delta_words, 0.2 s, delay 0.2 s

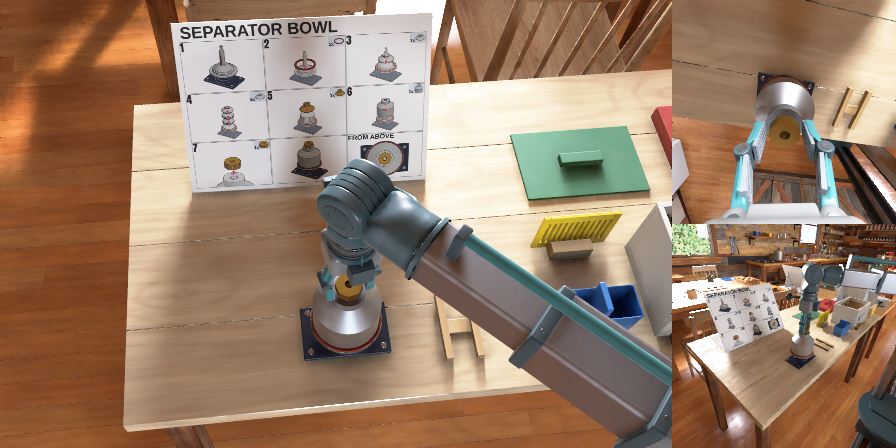R 41 966 467, 0 100 0, 95 0 32, 46. Camera 1942, 2 86 50, 100 -2 0

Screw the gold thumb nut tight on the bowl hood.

R right 0 tipaway 0 close 40
